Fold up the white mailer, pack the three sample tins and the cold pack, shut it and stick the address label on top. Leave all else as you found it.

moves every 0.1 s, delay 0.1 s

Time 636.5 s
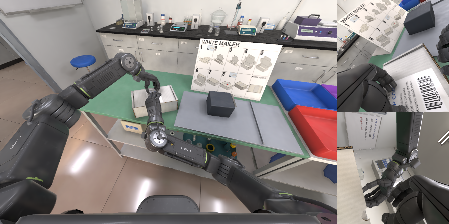C548 R487589343524534591455421541023t512522604i518557605m504557605r490557602l477559592e557617274 L478596369503600495418499443036t513485605i517437605m503436606r489436602l477435592e414564300 E500548

R534478493498499503500t500497500i500502500m500502500r500502500l500503500e522502492 L501494498t500499500i500502500m500501500r500501500l500501500
R535476496497498505500t500493500i500507500m500507500r500507500l500507500e516506487 L501493496t500495499m500504499r500501500
R536475498496498506500t500498500i500502500m500502500r500502500l500502500 L501493494r500503500l500503500
R536476500496498506500t500493500i500507500m500507500r500507500l500507500 L500496493t500499500m500501499r500502500
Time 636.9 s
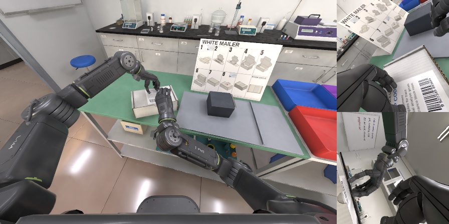C548 R498582342520539590458420543034t512516604i518563605m504563605r490563602l477565592e563618271 L478594368503600495418499443030t513481604i517438605m503438605r489438602l477436592e414564300 E500548

R536477501495498506500t500498500i500502500m500502500r500502500l500502500 L501498493t500497500i500502500m500502500r500504500l500504500
R536478502495497507500t501493500i500506500m500506500r500507500l500506500 L501499493t500500501m500502500r500502500l500502500
R536479502495497507500t501498500i500502500m500501500r500502500l500502500 L501499493t500499500i500501500m500501500r500504500l500504500
R536480502496497507500t500493500i499507500m500506500r500506500l500506499 L501499492t500496499i500502500m500501500
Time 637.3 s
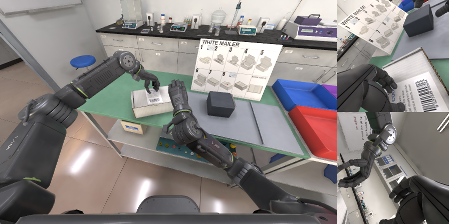C548 R510575342513546588462420547045t513511605i518568605m504568605r489569602l477571592e572616271 L478594366503600495418499443027t513480605i517440605m503440605r489442602l477440592e412564299 E500548

R537481502496498506500t500498500i499502500m500502500r500501500l500501499 L501499491t500495500i500504500m500505500r500504500l500504500
R537481504496498505500t500493500i500506500m500507500r500506500l500503500 L500500491r500503500l500503500
R537482506496498505500t500498500i500501500m500502500r500502500 L500500492t500497500i500504500m500505500r500504500l500504500
R537483507497498505500t500493500i500506500m500507500r500507500l500506499 L500500493t500497500i500504500m500505500
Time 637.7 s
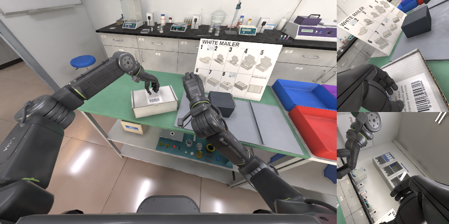C548 R522569344507551586466420550055t513506605i518573605m503573605r489574602l477575592e581612272 L478594364503600495418499443018t513475604i517444605m503444605r489446602l477444592e411564298 E500548

R538484508497498505500t500498500i500502500m500502500r500502500l500503499 L500500493t500497500i500504500m500505500r500503500l500503500
R538485508497498504500t500493500i500507500m500507500r500507500l500506497 L500501493t500501500i500501500m500501500
R537486509497499504500t500497500i500503500m500503500r500503500l500503499 L500502493t500496499i500502500m500501500
R532488508497499504500t500492500i500507500m500507500r500507500l499506497 L501502494t499498500m500502500r500501500l500501500
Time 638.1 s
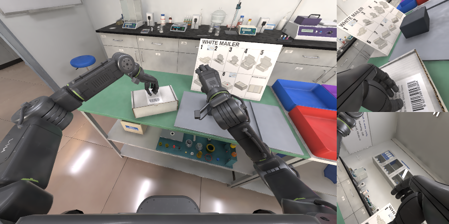C548 R534564347503554584469420552067t513500605i518579605m503579605r489580603l477579590e592606270 L478594362503600495418499443013t513473604i517447605m503448605r489449602l477447592e409565297 E500548

R525490507t500490499i500510499m500511500r500511499l500506497e522484495 L500502496t500498500i500501500m500501500
R516493504t500486495i500515495m500515497r500515496l500511494 Lt500497499i500502499m500502499
Rt500484493i500516492m500516494r500517493l500514491 Lt500499500i500501500m500501500
R502498499500500500500t500483490i500514491m500517489r500514492l497519485 Lt500497499i500502500m500501500
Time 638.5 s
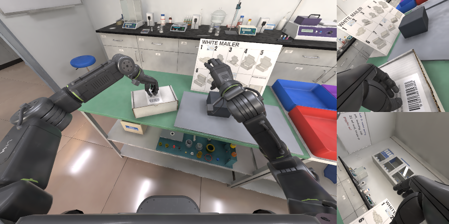C548 R541562349501556583471421553081t513485601i517593603m503594603r489595599l478589585e598602269 L478595361502600495418499443007t513470604i517450605m503450605r489450602l477448592e409565297 E500548

Rt499484489i500517488m500516489r500512492
Rt500490491i500513489m500511491r500508494 Lt500502501i501500500
Rr500508494
Rt501498497i500504495r500505496l499504496
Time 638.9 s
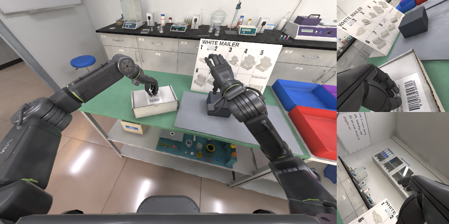C548 R541562349501556583471421554081t512470590i517608592m503610591r489608590l475602574e598602269 L478595361503600495418499443008t513470604i518450605m503450605r489450602l477448592e409565297 E500548

Ri500502498
Rl499503496
R499500498
hold
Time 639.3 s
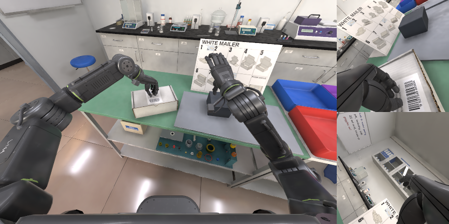C548 R541562349501556583471421554081t513469589i517611590m503611590r489611588l474605570e598602269 L478595361503600495418499443009t513471605i518450605m503450605r489450602l477448592e409565297 E500548

hold
hold
L499500499
L499504498
L499508498
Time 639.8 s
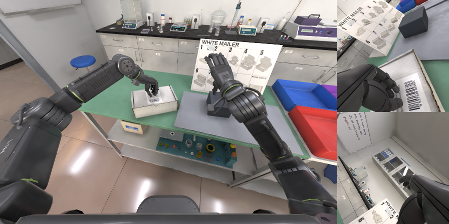C548 R541562349501556583471421554081t513469589i517611590m503611590r489611588l474605569e598602268 L478596361503600495418499443009t513471605i518450605m503450605r489450602l477448592e408565297 E500548

L500511499
L500511499
L500510499m500499501
L499509499
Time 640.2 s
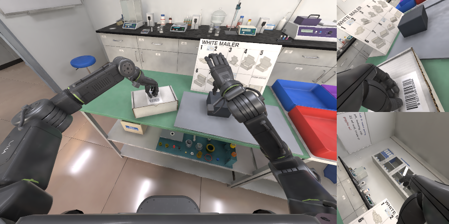C548 R541562349501556583471421553081t513469589i517611590m503611590r489611588l474605569e598602269 L478597361503600495418500443008t513471605i518450605m503451604r489450602l477448592e408566297 E500548

L499507499
Lm500498502
L499506499i499500501
R499499500 L499505499m500497502
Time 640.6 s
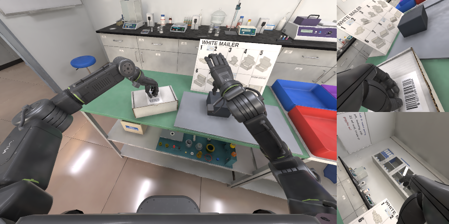C548 R541562349501556583471421554081t513469589i517611590m503611590r489611588l474605569e598602269 L478597361503600495418500443008t513472605i518450606m503452604r489450602l477448592e408566297 E500548

Li499500500
Lm500496502
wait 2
Lm500495503
L499504499
hold
L499505499t500500499i501500500
Lm500494503
Li501500501m500494504
hold
Lt500500501m499493504
Li500499500
Li500498500
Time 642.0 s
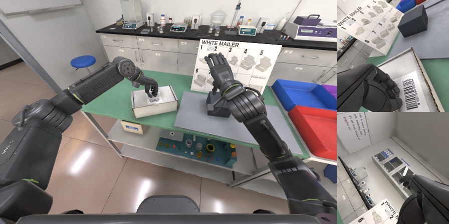C548 R540562349501556583471421553081t513469589i517611590m503611590r489611588l474605569e598602269 L478597361503600495418500443008t513471605i518451606m503451605r489450602l477448592e408566297 E500548

L499500500500500500500m499492504
L499501500499500500500
L499499500m500491504
L500496499i500501500
L500493497499500501500
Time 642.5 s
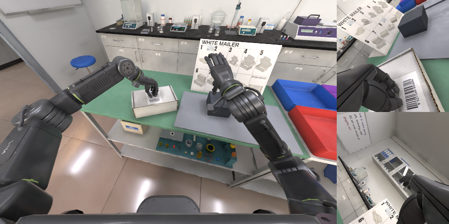C548 R540562349501556583471421554081t513469589i517611590m503611590r489611588l474605569e598602269 L478597361503600495418500443009t513471605i518449606m503450606r489450602l477448592e408566297 E500548

L501492495
L502493492m500499500
L502496489m500505498
L502498487m500506497
